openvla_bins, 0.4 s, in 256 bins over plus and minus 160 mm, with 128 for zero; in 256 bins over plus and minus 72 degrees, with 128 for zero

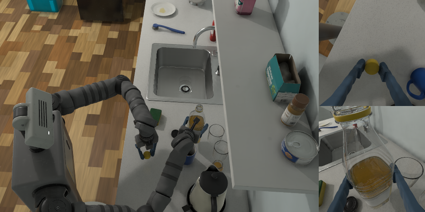R 189 90 1492, 36 -31 88, 91 35 -24, 88. L -60 234 1419, -2 63 78, 94 -26 24, 35. Camera 1338, 3 -63 -78

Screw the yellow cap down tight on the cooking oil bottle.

112 121 109 128 123 122 161 146 69 80 128 112 108 52
